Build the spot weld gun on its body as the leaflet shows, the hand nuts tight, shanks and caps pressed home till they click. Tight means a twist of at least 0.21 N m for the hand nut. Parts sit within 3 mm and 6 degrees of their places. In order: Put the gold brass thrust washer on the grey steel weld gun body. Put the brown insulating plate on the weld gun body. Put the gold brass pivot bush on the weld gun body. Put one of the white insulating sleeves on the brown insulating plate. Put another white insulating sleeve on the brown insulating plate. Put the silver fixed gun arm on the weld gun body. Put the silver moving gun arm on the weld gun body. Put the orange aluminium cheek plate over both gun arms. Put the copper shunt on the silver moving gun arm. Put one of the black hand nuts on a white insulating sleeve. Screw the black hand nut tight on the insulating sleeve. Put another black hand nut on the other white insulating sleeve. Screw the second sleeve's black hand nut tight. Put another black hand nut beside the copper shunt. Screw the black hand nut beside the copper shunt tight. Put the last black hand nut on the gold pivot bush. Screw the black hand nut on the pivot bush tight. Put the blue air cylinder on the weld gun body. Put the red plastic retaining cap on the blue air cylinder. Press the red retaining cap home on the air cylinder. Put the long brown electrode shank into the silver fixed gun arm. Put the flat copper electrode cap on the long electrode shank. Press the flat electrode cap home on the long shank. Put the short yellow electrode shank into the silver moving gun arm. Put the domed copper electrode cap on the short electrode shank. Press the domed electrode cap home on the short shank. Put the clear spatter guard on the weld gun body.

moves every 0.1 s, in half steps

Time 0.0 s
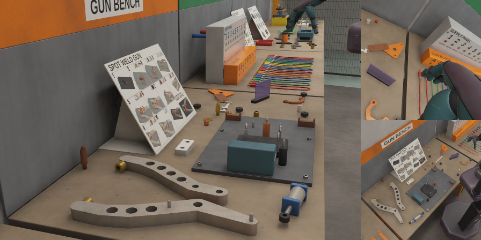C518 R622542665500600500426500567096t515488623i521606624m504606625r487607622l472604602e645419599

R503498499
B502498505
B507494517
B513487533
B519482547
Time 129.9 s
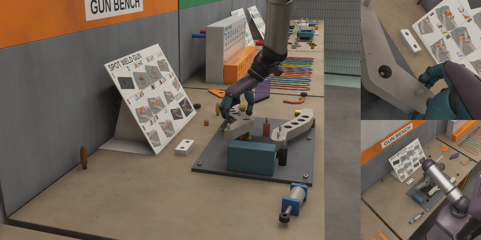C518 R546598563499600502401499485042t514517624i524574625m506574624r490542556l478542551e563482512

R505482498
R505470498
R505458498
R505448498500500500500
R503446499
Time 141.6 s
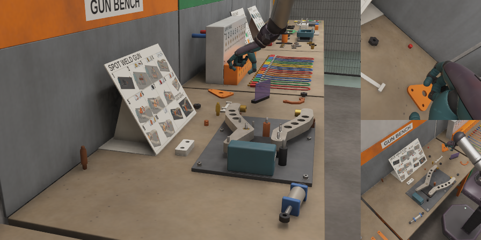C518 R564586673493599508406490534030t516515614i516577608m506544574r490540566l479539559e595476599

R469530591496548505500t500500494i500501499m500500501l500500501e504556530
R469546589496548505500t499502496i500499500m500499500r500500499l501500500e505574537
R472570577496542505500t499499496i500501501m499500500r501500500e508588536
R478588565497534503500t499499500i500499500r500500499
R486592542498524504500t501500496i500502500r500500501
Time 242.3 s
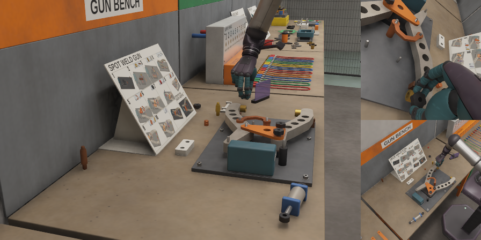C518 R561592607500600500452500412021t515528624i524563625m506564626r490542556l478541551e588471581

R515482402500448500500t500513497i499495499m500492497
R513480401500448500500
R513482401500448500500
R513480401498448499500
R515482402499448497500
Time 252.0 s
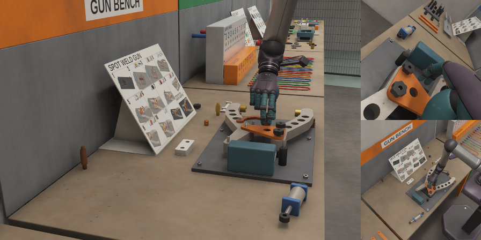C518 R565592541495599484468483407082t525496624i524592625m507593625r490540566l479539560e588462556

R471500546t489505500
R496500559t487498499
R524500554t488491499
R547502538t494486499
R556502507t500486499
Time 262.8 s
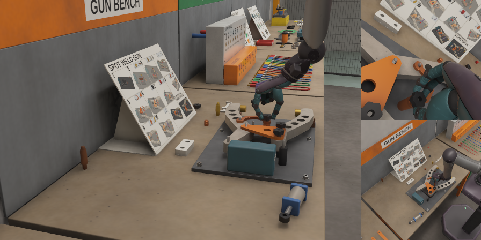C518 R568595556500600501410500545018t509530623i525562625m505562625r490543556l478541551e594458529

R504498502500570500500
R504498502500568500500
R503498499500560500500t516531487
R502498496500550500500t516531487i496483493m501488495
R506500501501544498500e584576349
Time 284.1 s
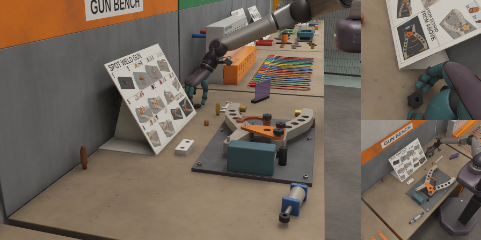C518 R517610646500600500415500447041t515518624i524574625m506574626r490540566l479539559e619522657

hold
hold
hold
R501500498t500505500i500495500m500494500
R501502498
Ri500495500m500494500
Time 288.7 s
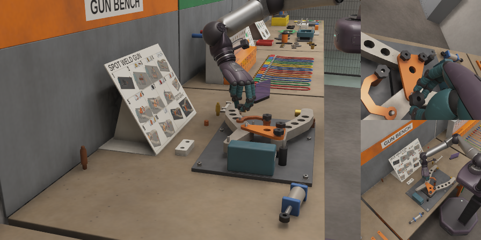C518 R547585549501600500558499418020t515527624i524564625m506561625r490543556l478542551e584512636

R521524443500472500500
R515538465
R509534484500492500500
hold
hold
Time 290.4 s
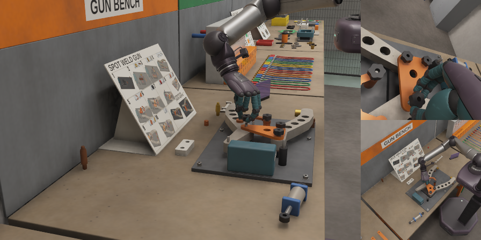C518 R549591543501600499566499425020t514527624i524563625m506561626r490543556l478542551e580516629

R505496504488500503500
R505498502t502514497
R504502502
R502504501497500501500
R502506501
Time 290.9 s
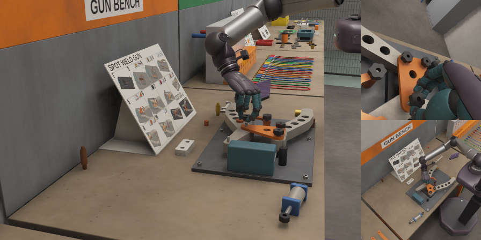C518 R550591543499600494566496425020t515527624i524564625m506561626r490543556l478542551e582517632

R502508501
R502512501e500514496
R502512501e502516496
hold
R504504502
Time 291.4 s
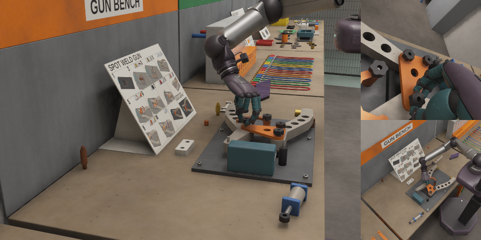C518 R549593543499600493566495425020t515527624i524564625m506561626r490543556l478542551e582520631

hold
Rt502514496i499491498m500494497
Rt502515496m500493497
Rt503516495i499491497
R504500502500504500500m500493497
R504500502501522498500
R504500502501542498500
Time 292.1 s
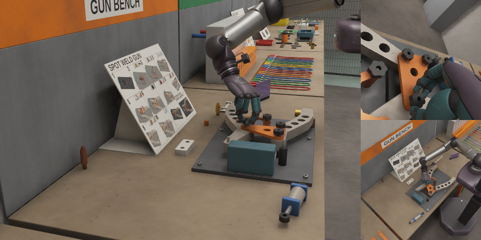C518 R549593543499600493561495421020t514527624i524563625m506561626r490543556l478542551e583520632

R503498503500558496500
R503498503500566496500e543500545
R503498503498570495500
R504498502498572495500
R504498502498572495500
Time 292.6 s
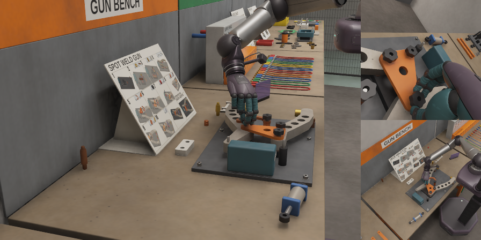C518 R549593543499600494525494403020t514528624i524564625m506562626r490543556l478542551e590519640

R504498502497568497500
R504498502497550497500
hold
hold
Rt505515496i498490497
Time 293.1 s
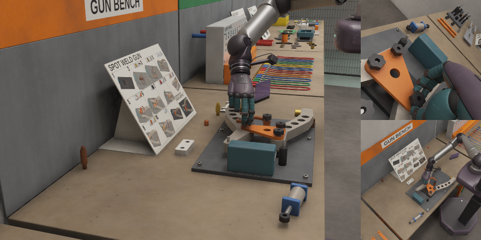C518 R549593544499600493494493400020t514528624i524564625m506562626r490543556l478542551e593514644

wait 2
Rt503512497i499492498m500494498
R504496500t501504499i500497499m500498499
Rt500499500i500501500m500501500e502504501
Rt500497500i500503500m500503500
Rt500495500i500505500m500505500
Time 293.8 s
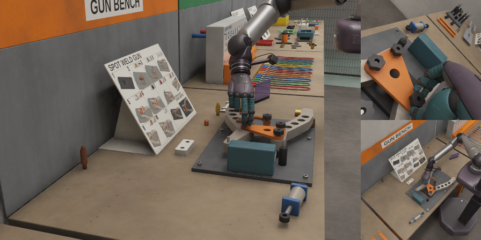C518 R549593544499600493494493400023t514526624i524565625m506563626r490543556l478542551e594514644

R504496502502500501500t500483500i500517500m500516499r500498504l500499503
R504496502509500500500t501474500i500525500m500530499r500499504
R503492499513500499500t501480500m500523500r500498507l501498506
R503492499512500499500m500514500l501499503
Rt500498500m500503500r500500504l500500502
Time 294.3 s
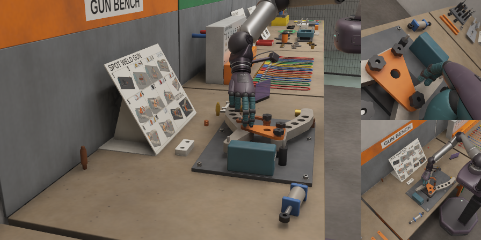C518 R550592544500600498494498400075t515501624i524591625m506592626r490540562l479539556e591509643

Rr500500502l500500502
R503498499502500501500r500500502
R503500499r500500502
Rr500500502l500500502
hold
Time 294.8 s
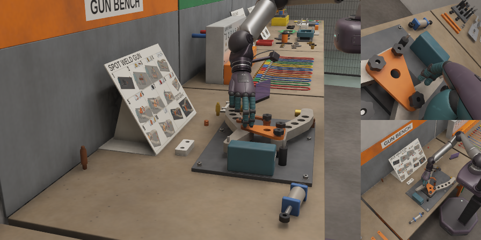C518 R550592544500600500494500400076t515501624i524592625m506593626r490541566l478539559e590508642

hold
R481498487488500501500l501500501
R464498473478500501500e512568497
R464498462471500502500
R480494461473500501500
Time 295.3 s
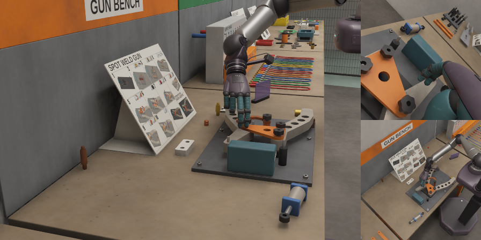C518 R545592539500599489494489401076t515501624i524592625m506593626r490541566l479539560e591516642

R511494476481500503500
R536496494
R551498494
R553498484e508494508
R538498462
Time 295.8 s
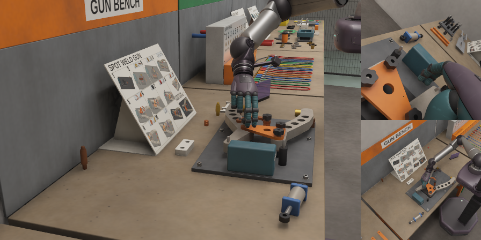C518 R550591536498599483494483402080t512497624i524592625m506593626r490541566l479539560e595519644

R518500449t503505501
R492500448t503507501
R468500458t500509501
R453500483t497510501
R448500510t493507501
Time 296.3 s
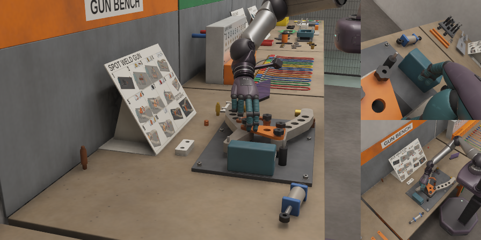C518 R549592528499599483493483402070t522507625i524592625m506593626r490541566l479539560e588519638

R462500536t491501500e516522507
R482500551t491495499
R511500553t494491499
R535500544500500500500t498488499
R551500518t502488499
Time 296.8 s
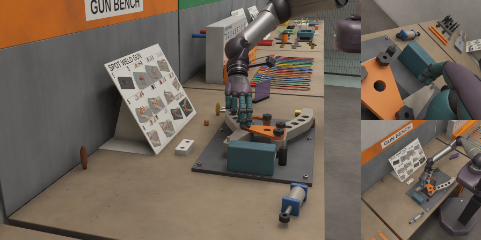C518 R546592536498598483494483402071t508507624i524592625m506593626r490541566l479539560e593521642

R554500491t505491499
R540500465t508495500e486492492
R519500452t509500501
R492500448t508504501
R468500458t503507501
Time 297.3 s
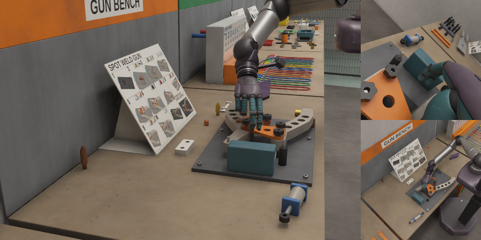C518 R552592530499599483494483402083t521495624i524592625m506593626r490541566l479539560e591519641

R453500482t499508501
R448498508t494507501
R460500537t492503500
R480500555t490497500
R510502557t489490499e542512534
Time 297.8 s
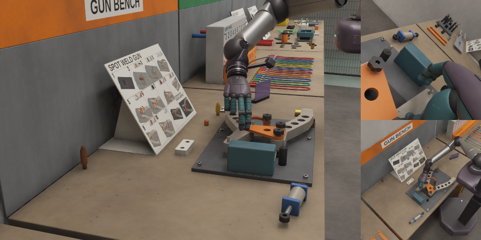C518 R545591532499598483493483402062t515515625i524592625m506593626r490541566l479539560e590520639

R534504546t493485499
R553502519t499483499
R554500491t504488499
R540500465t506494500
R517500453t506499500e472494479
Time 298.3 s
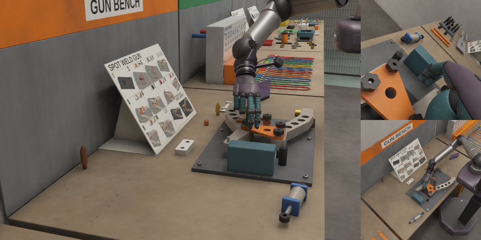C518 R552592534499599483494483402085t512492623i524592625m506593626r490541566l479539560e594519643

R491500450t506503501
R468500458t503507501
R453500482t498509501
R448500508t493509501
R458500536t492506501
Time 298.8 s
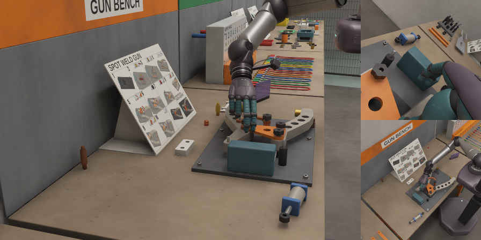C518 R547592528499598483493483402070t525508625i524592625m506593626r490541566l479539560e588520638

R478500554t489499500
R508502556t488492499e542512534
R534502548t491485498
R552502521t498483499
R553500493t503487499
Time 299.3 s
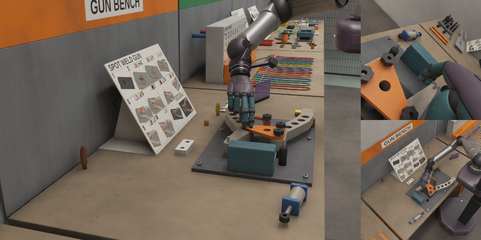C518 R548592537499598483494483402076t506502623i524592625m506593626r490541566l479539560e595521643

R540500465t506493500
R519500452t507499500
R491500450t507503501e464506467
R468500458t504508501e467514466
R452500481t499510501e481522474
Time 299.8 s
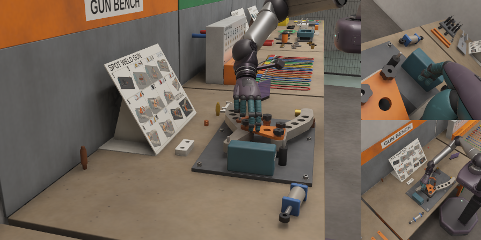C518 R551592529500599483493483402082t525495623i524592625m506593626r490541566l479539560e590519640

R448500508t493509501
R458500536t492506501
R478500554t489498500
R508502556t489492499
R533502549t493486499
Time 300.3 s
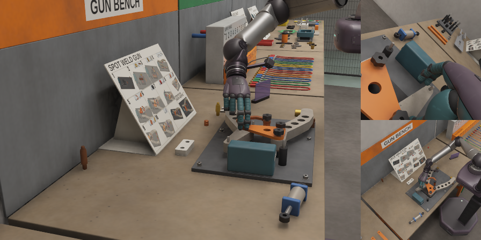C518 R545592535499599483493483402067t509510624i524592625m506593626r490541566l479539560e592521640

R536502542507500499500t499486499
R527502538516500498500t504489499e504464515
R514498537525500498500t505495500
R507494534529500498500t505501501
R505494524524500500500t503504501
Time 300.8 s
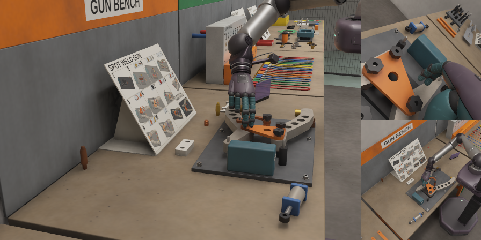C518 R549592542500600494493494400080t513497624i524592625m506593626r490541566l479539560e593514643

Rt502504501
hold
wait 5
R503500499
hold
hold
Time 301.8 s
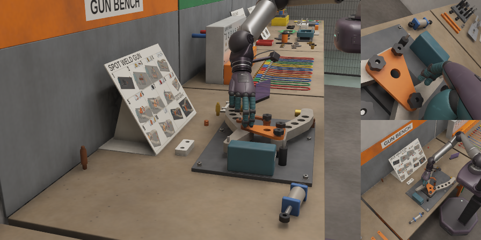C518 R550592544500600500493500400076t515501625i524592625m506593626r490541566l479539560e590509642

R503502499500486500500t500511500i499488500m500488500
R503504499500472500500
R503506499500460500500t500510500i500488500m500488500
R501506498498456499500t500509500i500495500e488536482
R501506498499454497500t500508500i500495500m500495500
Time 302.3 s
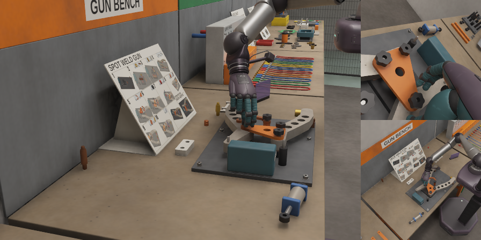C518 R550593543500600500511500401051t515513625i524578626m506579626r490541566l479539560e589513640

R500506500501454498500t500499500i500499500m500498500
R503506499500454500500t501504499i500494499m500494499r500500498l500500499
R502506501500458500500t500502500i500498500m500498500r500500499e481520474
R502504501500470500500t501510499i500496500m500496499r500500498l500500498
Rt500502500i500499500m500499500r500500501l500500501
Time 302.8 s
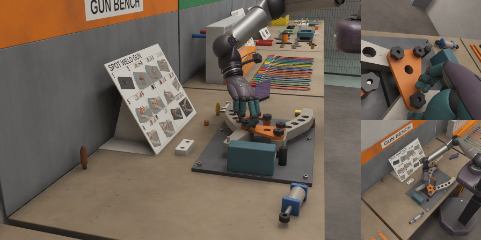C518 R550595543500600500540500408039t515520624i524574625m506574625r490541565l479539559e585517635

Rt500499500i500501500m501500500
R502498501
Rm500501500
hold
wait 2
Rt500505500i500495500m500495500
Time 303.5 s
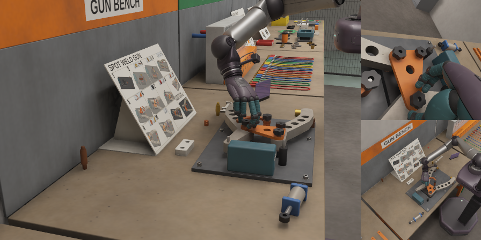C518 R550595543500600500542500409040t515519624i524574625m506574625r490541566l479539560e584517635

hold
Rt500505500i500495500
Rt500504500i500495500m500495500
Rt500504500i500495500m500495500
Rt500504500i500495500m500495500
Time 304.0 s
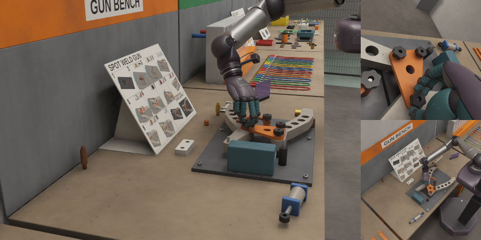C518 R549595543500600500542500409025t515526625i524566625m506566625r490541566l479539560e584517635

Rt500499500i500495500m500495500
Rt500501500i500499500m501500500
Rt501514497i499495499m500495498r500500498l500500499
Rt502527491i498489496m499490495r500500497l500500497
Rt504535486i498484494m499485493l501500497
Rr500500497
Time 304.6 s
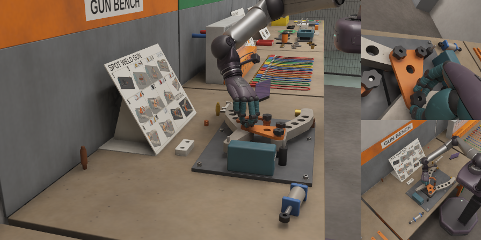C518 R549595544500600500542500409020t516529624i524563625m506564625r490540564l479539557e584517635

Ri497483494m500484493r500500497l501501498e495488498
Rt503532487l500500498e485466494
Rr500500497l500500498e478442490
Rt503533486l500500498e474436484
R503498499500504500500i498484494r500500497l500501498e475432482
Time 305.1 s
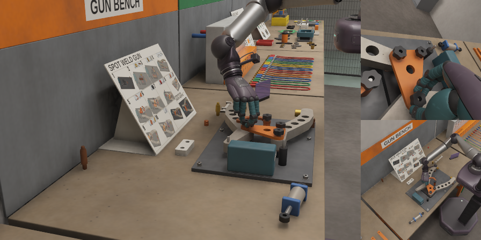C518 R550595543500600500542500409020t515528624i523563625m507564625r490540560l479540554e582510633

R503498499500522500500e486434492
R502498501500542500500r500501498l500501498
R502498501500558500500
R502498501500564500500
R502498501499566502500r499501499l500501499
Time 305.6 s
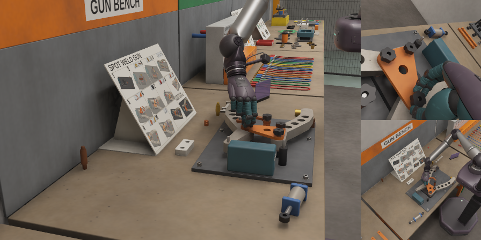C518 R549595543501600501517500401020t515528624i524563625m507564625r490541557l478541552e581498634

R502498501499568502500
R503498499499568502500
R503500499500568500500t504533486r500501499
R503498497500568500500
R503498499498568499500e453364344
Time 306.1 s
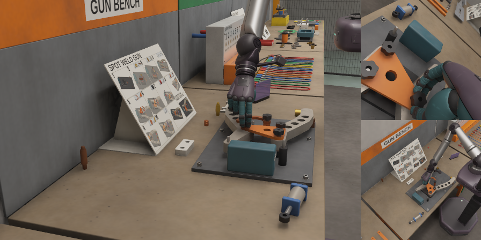C518 R550595543501600501470501404020t514528624i524562625m507564625r490542556l478542551e577478625

R503498499499568502500e461384330
R500496500499568502500
R499496502501568503500t509534486i497486495
R499496502502568501500
R499498502504570502500
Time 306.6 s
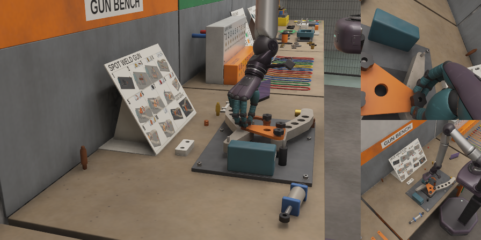C518 R550595543501600499427500432020t514528624i523562625m507564625r490543556l478542551e572460595

R500498500504570502500
R502498501504568502500
R502498501502568501500
R502498501502568501500
R502498501502568501500
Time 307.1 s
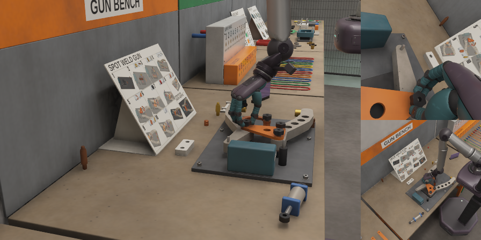C518 R549595543501600500405501468020t516528624i523563625m507563625r490543556l478542551e571457575

R502496501502568501500
R503496499502568501500
R503498499502568501500
R503498499502568501500
R503496499500568500500
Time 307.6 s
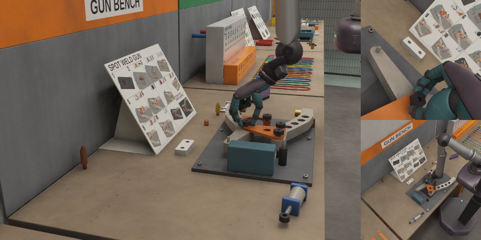C518 R550595544500600500402500519020t516528624i523563625m507563625r490543556l478542551e573457561

R501496498500568500500
R501496498500570500500
R500498500500570500500e502510475
R501498498500568500500
R503496499500568500500
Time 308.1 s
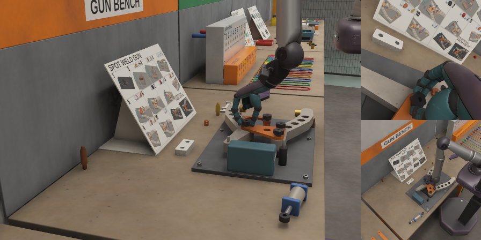C518 R549595544500600500419500558020t515528624i523562625m507563625r490543556l478542551e574459553

R503496499501568498500
R503498499501570498500
R502498501501570498500
R502498501500570500500
R502498501498570499500
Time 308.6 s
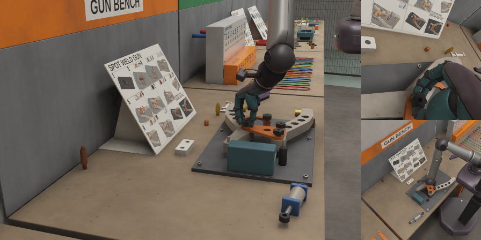C518 R549595544500600501458499591020t510528624i524562625m507563625r490543556l478542551e572462553

R504496500498570499500t512534486i498486495m498484493
R504496500498570499500
R503496499498570499500t514534485
R501498498498568499500
R500498500498566499500t516534485i496486494m500487494
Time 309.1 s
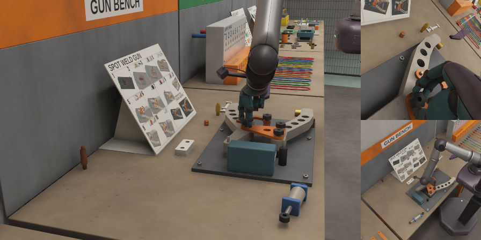C518 R550595544500600501504499600017t508529623i525561625m505562625r490543556l478542551e569467556

R500498500498548499500
hold
R500498500498514499500t518534486
Rt519534485
hold
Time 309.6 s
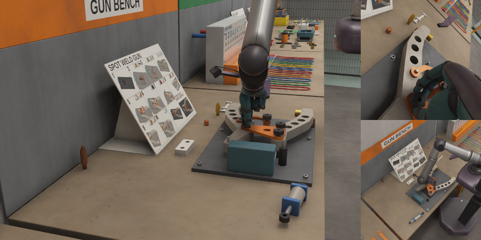C518 R550595544500600501520499598018t508529624i524562625m506562625r490543556l478542551e568470558

Rt520534485i497485495
Rt514526491i498489496m500490495
Rt506509498i499496499m500496499
Rt500499500i500501500m500501500
Rt500497500i500503500m500503500
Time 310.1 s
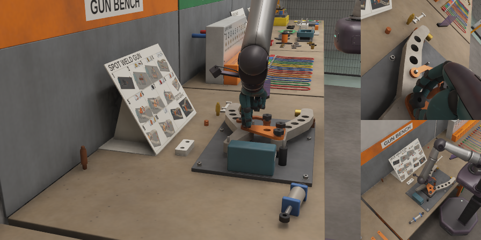C518 R550595544500600501521499598021t507527624i524563625m506563625r490543556l478542551e568470558

Rt501496500i500505500m500505500
R501498498t505490500i500513500m500512500r500500503l501498503
Rt507490500i500509500m500510500r500499504l500499503
Rt506495500m500506500r500498507l501498505
Rt503500500i500501500r500499504l500499502
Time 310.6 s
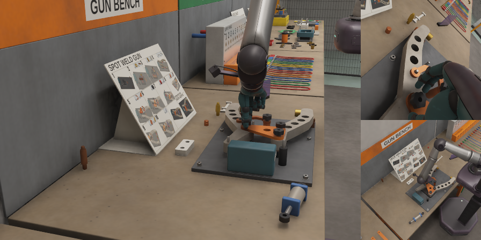C518 R549595544500600500521500598042t514517624i524574625m506574625r490541562l478540555e568469559

Rr500501503l500500502
Rr500500502l500500502
Rr500500502
hold
Rr500500502l500500501
Rl500500501
R504494502r500499501
R504486502
R502472501l501499501
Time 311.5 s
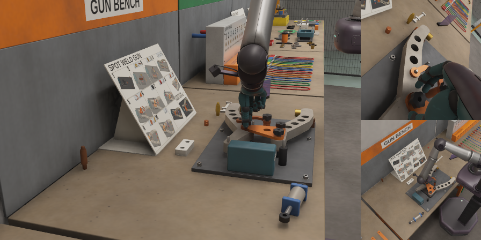C518 R550594544500600500521500598040t514519624i524574625m506574625r490541566l478540559e568469559

R502462501
R502468501
R504480502
hold
hold
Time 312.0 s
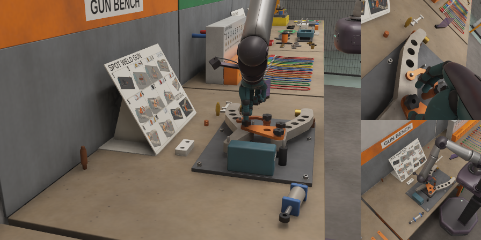C518 R550589543500600500521500598040t514519624i524574625m506574625r490540566l479539560e569465560

hold
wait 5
R502478495498496499500t501497500i500505500m500504500
R505462485498492499500
R509460460495482498500
R512472433493472497500
